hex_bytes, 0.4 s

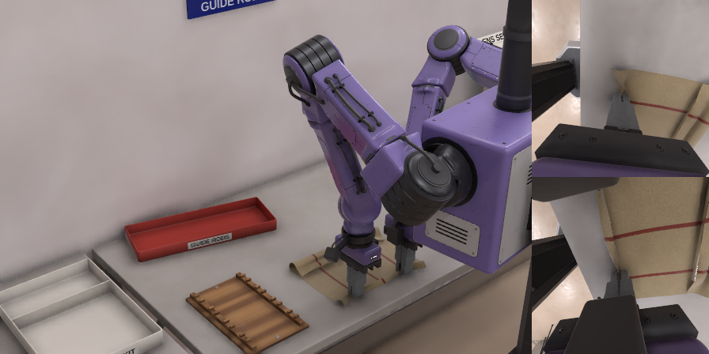R 290 1001 1474, 0 100 0, -59 0 81, 5. L 174 1002 1390, 0 100 0, -59 0 80, 2. Base. Camera 1815, -1 46 89, 100 2 0

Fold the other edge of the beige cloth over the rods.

80282877B800800800EDB7FE82377F800800800FFF800800800
